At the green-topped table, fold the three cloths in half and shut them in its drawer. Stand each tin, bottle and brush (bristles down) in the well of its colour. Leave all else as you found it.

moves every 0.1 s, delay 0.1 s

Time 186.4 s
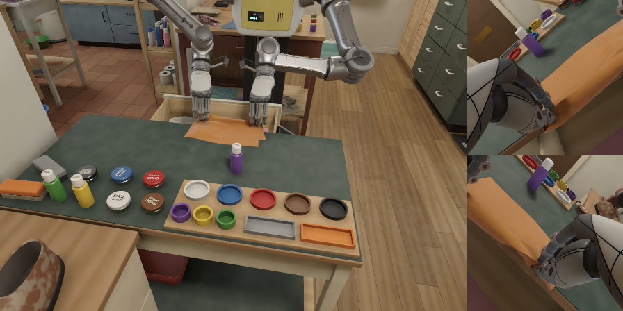C539 R475636477494599487501487401000t519554632i524569635m507563635r489562631e420532540 L521636469503599485522514597000t519449633i525434634m506440636r489442631e611606515

R502500506500507499500t502523487 L501499505t503473486
R501500504500503500500t502523487 Lt503473486
Rt502523487 Lt503473486
Rt502523487 Lt503473486
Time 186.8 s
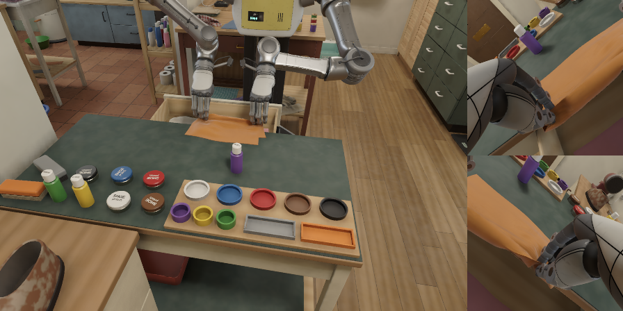C539 R476636479494599488490488401000t519554632i524569635m507563635r489562631e420533539 L521636471503599487522512597000t519449633i525434634m506440636r489442631e612606515

Rt502523488 L501499501t503473486
Rt502523488 Lt503473486
R501500501t502523487 L501500502499500500500t503473486
R501503502t502523487 L501503502497500500500t503473486
R501506503499500500500t502523487 L501506503495500501500t503473486e504503503
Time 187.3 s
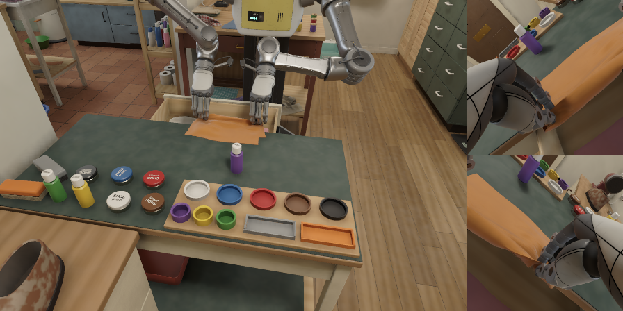C539 R476636479493599488490488401000t519554632i524569635m507563635r489562631e420533539 L521636471503599486522513597000t519449633i525434634m506440636r489442631e612607515

R502509504t502523487 L501509504492500502500t503473486
R502512505499500501500t502523487 L501513506490500502500t503473486
R502514507499500501500t502523488 L501516507488500502500t503473486
R502515508t502523488 L502517507487500502500t503473486
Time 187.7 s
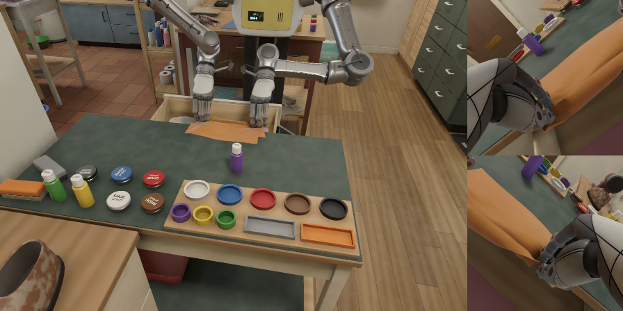C539 R476641481493599487490487401000t519554632i524568635m507563635r489562631e421536538 L521641472501597474521525594000t519449633i525434634m506440636r489442631e614610518

R502516508t502523487 L502518509487500502500t503473486
R503516509t502523487 L502518511488500502500t503473486
R503515510t502523487 L502517512488500502500t503473486e504513511
R502514511t502523487 L502516513490500502500t503473486
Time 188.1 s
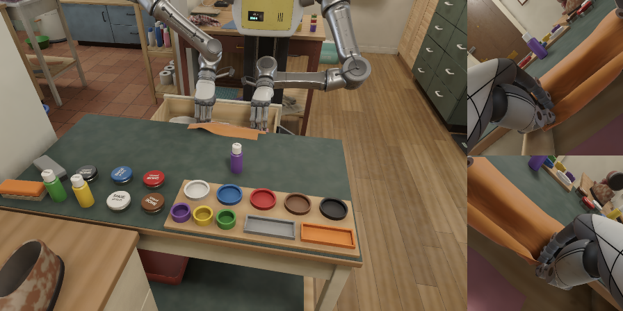C539 R477648484493599487490486401000t519554632i524569635m507563635r489562631e421542536 L522648475499590457520543588000t519449633i525434634m506440636r489442631e616617524

R502513513501501500500t502523488 L503515514491501502500t503473486
R503510514503500500500t502523488 L503513516493501501500t503473486
R503507516504500499500t502523488 L503509517494500501500t503473486
R503505517504500499500t502523487 L503506518496500501500t503473486
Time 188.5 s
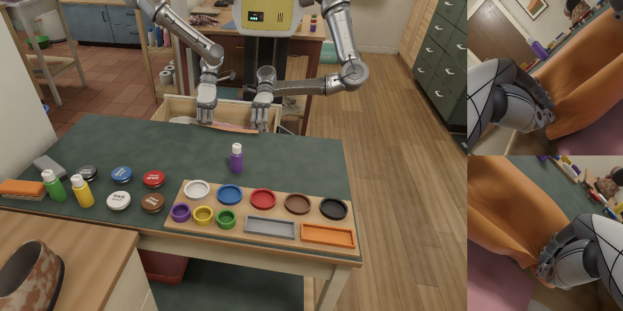C539 R478653489493599490490489401000t519554632i524569635m507563635r489562631e421547536 L523654481497584446520554582000t519448633i525434634m506440636r489442631e618622529

R503504518503500500500t502523487 L503504519497500501500t503473486e502506507
R503502518503500500500t502523488 L504503519498500500500t503473486e501505506
R504501519504500499500t502523488 L504501519t503473486e501505506
R503499518504500499500t502523488 L503500519t503473486e501506507
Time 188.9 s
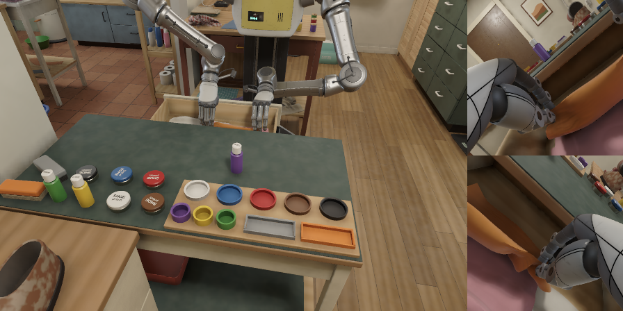C539 R479655497494600495490494401000t519554632i524569635m507563635r489562631e420548536 L524656488496582442519557580000t519448633i525434634m506440636r489442631e619625532

R503499517504500500500t502523488i499485495 L503500517t503473486e500505506
R503499514503500500500t502523488 L503499514t503473486e500504505
R503499511502500500500t502523488 L502499511t503473486e500503503
R501499507502500500500t502523488 L501500508t503473486e499502502
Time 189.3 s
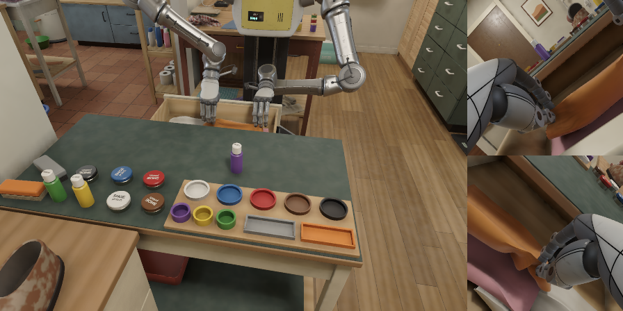C539 R480655504495600499490499401000t519555632i524569635m507563635r489562631e420547537 L525656495496582442519557580000t519448633i525434634m506440636r489442631e619627535

Rt502523488 Lt503473486
Rt502523488 Lt503473486
R501499501t502523487 Lt503473486
Rt502523487 Lt503473486
Rt502523487 Lt503473486
Rt502523488 Lt503473486
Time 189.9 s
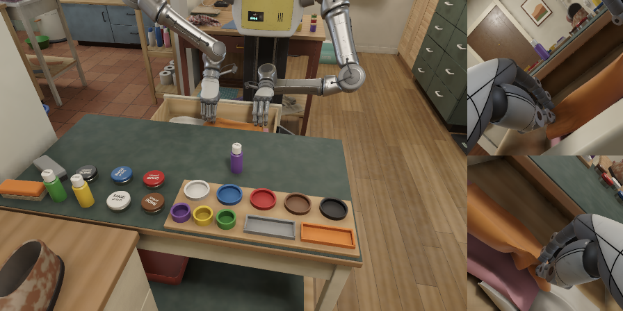C539 R480655505494600501490500400000t519555632i524569635m507563635r489562631e420547537 L525656496496582443520557580000t519448633i525434634m506440636r489442631e619628536

Rt502523488 Lt503473486
Rt502523488 Lt503473486
Rt502523487 Lt503473486
Rt502523487 Lt503473486
Rt502523487 Lt503473486
Rt502523488 Lt503473486
Rt502523488 Lt503473486
R501499502t501519490i499486496m499492497 L501499502t502477489i498512496m500509496r500499500
R501499504t500505497i500488498m499494499 L501499503t500490495i499510498m500506497
R501500506t497487501i500494500m499500500r500502500 L501499504t498508500i500505500m500499499r500496500
R501500507t497482502i500497500m500502500r500503500 L501499505t498513501i500503501m500497500r500495500
R502500508t497484502i500497500m501502500r500502500 L501499506501500500500t498512501i500503501r500497500
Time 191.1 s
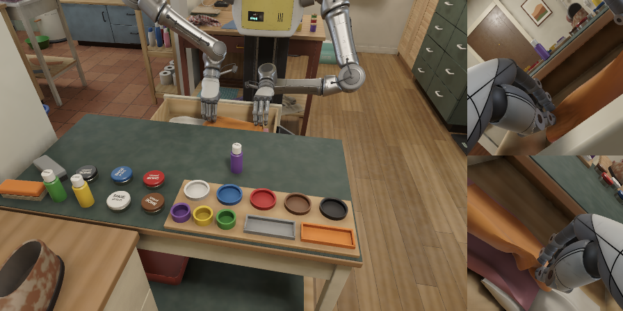C539 R480655506495600501490500400000t518548633i525564635m506562635r489563631e420547537 L525656497496582443520557580000t518453633i525437635m506440635r489439631e619628536

R502500509t498491501i501500500 L501498507502500500500t498509501i500500501m500497501r500498500
R502500510t499496500i500502500m500502500r500502500 L501497506505500499500i500498500m500497500r500498500
R502500510i500504500r500503500 L501496506508500499500i500497500r500497500
R502499508t500498500m500503500r500503500 L501494506510500498500m500498500
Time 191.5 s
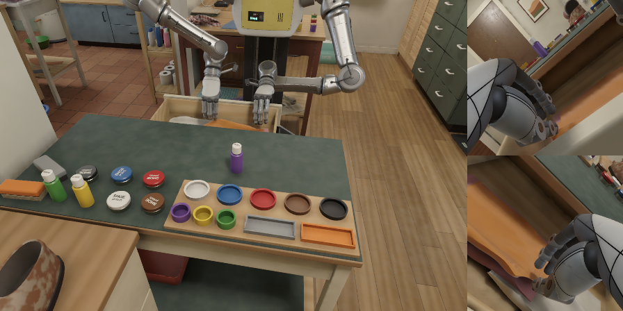C539 R481655510495600501490500400014t516535634i525565635m507565635r489565631e419549537 L525655500497585447520552583011t516464635i525437636m506436636r489436631e619629537

R501497507t499495500i500505500m500506500r500506500 L502492506510500498500t499504500i500495500m500495500r500495500e498496495
R501491507499500500500t499492500i500508500m500509500r500508500 L501489506511500498500t499507500i500492500m500492500r500492500
R501486506498500500500t498490500i500510500m500510500r500510500 L501485504512499498500t498510500i500490500m500490500r500490500
R501480504497500500500t499492500i500509500m500508500r500508500 L501481503511499498500t498510500i500489500m500490500r500490500
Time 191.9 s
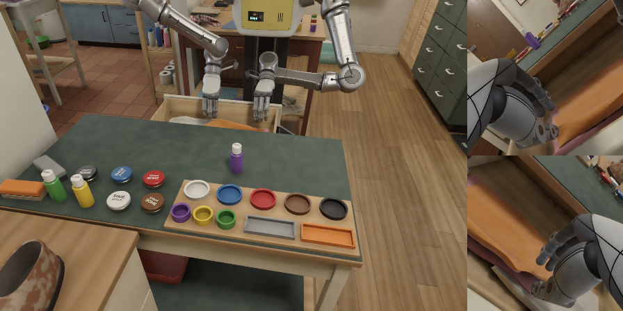C539 R481653512495600500490499401028t515529634i525572635m506573635r489573631e419548538 L526652502499592461521538590023t515469635i525430636m506429635r489429631e619628536

R501474502496500501500i500505500 L501476502510500498500i500493500r500493500
R501469502495500501500e500479503 L501471502509500498500e491490487
R501466502494500501500 L500466502508500499500e488488485
R501468502494500501500 L500467501506500499500e487490486
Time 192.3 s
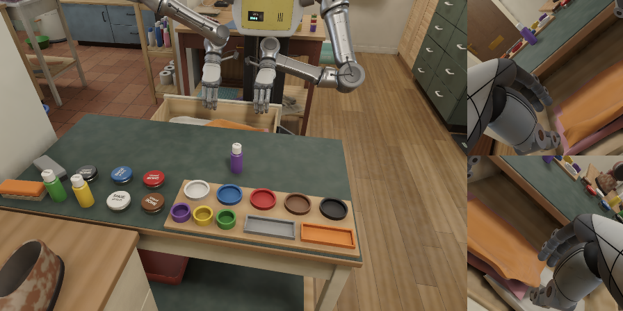C539 R481642513494600493490493401041t514522634i525579635m506579635r489580631e418542539 L526642504501597475521524595040t514477635i525421636m506421636r489420631e616626532

R501472502495500501500 L500471500505500499500e488492488
R501481501496500501500 L501481500503500499500
L501491500
hold
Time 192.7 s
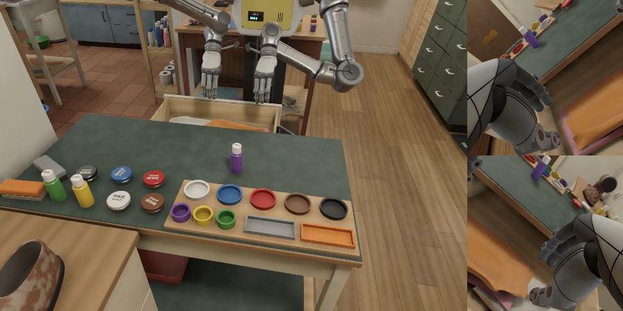C539 R481632513493599486490486402041t514522634i525579635m506579635r489580631e417535541 L526632504502598481522518596040t514477635i525421636m506421636r489420631e611622527

hold
hold
R499502501500498500500
R498507500499496501500
R497512498497493501500 L500499501
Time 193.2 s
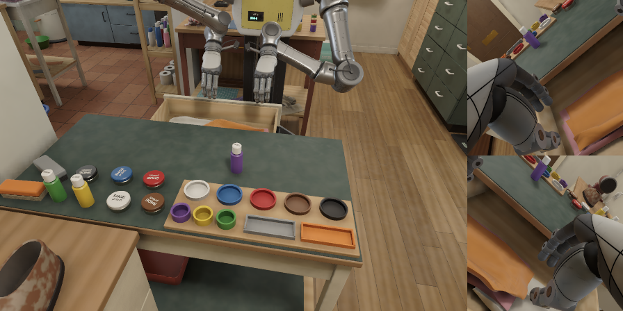C539 R481633513493599486491486401041t514522634i525579635m506579635r489580631e417535541 L526632504502598481522518596040t514477635i525421636m506421636r489420631e611622527

R496516497496491501500
R495516497496490501500
R499516499497490500500e480525515
R500515499498490500500e460555537
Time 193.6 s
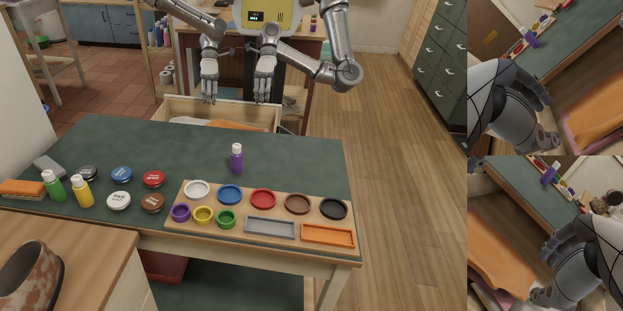C539 R479639511493598481503481402041t514522634i525579635m506579635r489580631e414539543 L526632504502598481522518596040t514477635i525421636m506421636r489420631e611622527

R500514498497491499500e454577556
R494512498496493500500e459581565
R492511498496493500500e473569561
R493510498496494500500e484553551
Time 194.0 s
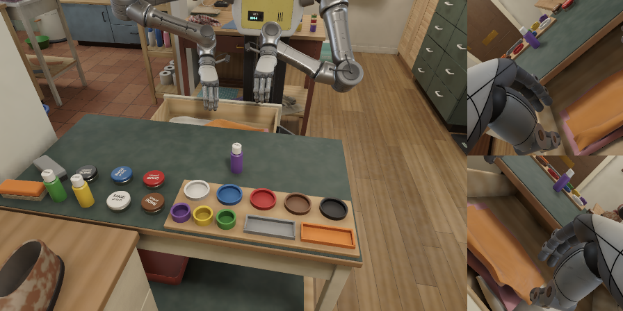C539 R479645510495597478516479404041t514522634i525579635m506579635r489580631e398566562 L526632504502598481522518596040t514477635i525421636m506421636r489420631e611622527

R495511497496494500500e492544543
R497514498497494500500e497542538
R498516499498495500500e500537532
R498516499498498500500e504534526
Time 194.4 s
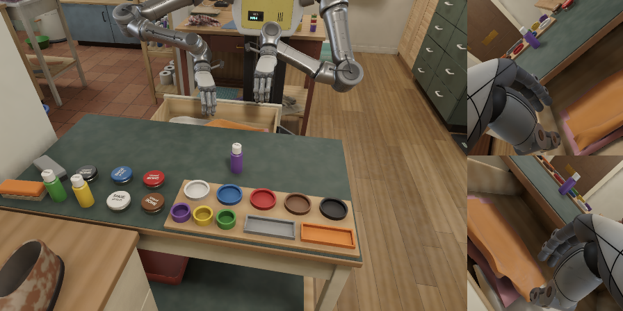C539 R477650509496596474525476406041t514522634i525579635m506579635r489580631e394586580 L526632504502598481522518596040t514477635i525421636m506421636r489420631e611622527

R500515500e507534523
R501515501e509534522
R501513501e509530520
R501511501e509526518 L501499501
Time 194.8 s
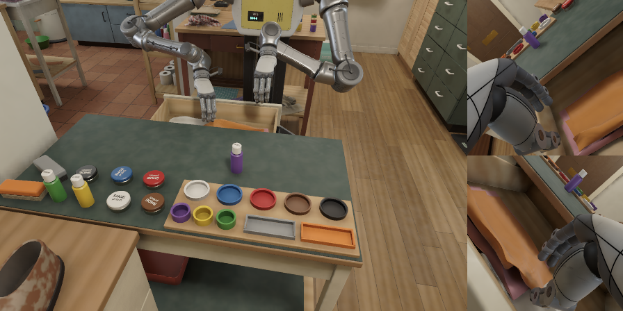C539 R476656508497596473527475407041t514522634i525579635m506579635r489580631e396600590 L526632504502598481522518596040t514477635i525421636m506421636r489420631e611622527

R501509501e508520514
R501507500e507515510
R500504500e504509506
hold
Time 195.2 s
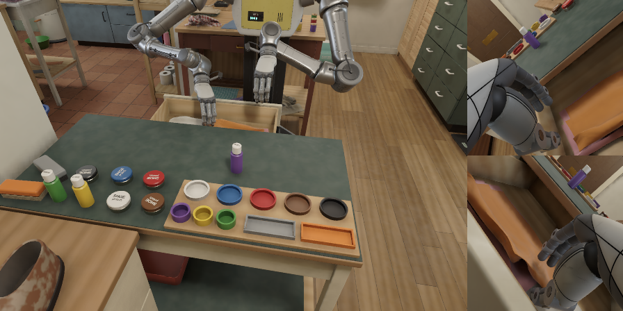C539 R476661508497596472527474407041t514522634i525579635m506579635r489580631e399608596 L526632504502598481522518596040t514477635i525421636m506421636r489420631e611622527

R501499501
hold
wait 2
R501500500t501503500i500498500m500498500r500498500
R501501499t500505500m500499500r500495500
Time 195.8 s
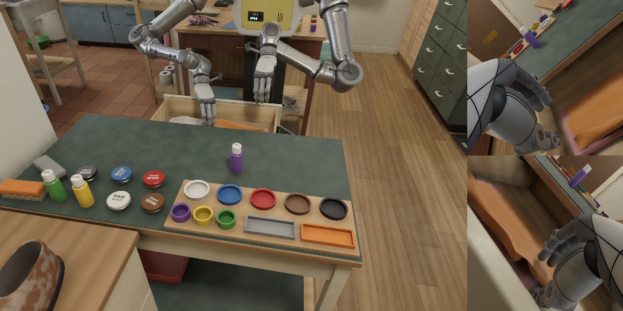C539 R476662508497596472527474407041t514522634i525579635m506579635r489580631e400609597 L526632504502598481522518596040t514477635i525421636m506421636r489420631e611622527

R501501499t501514497i499493499m500496499r500494500
R501501499t500502500i500498500m500497500r500498500
R501500498t500502500i500496500m500495500r500497500
R501500498t500499501i500497500m500496500r500495500
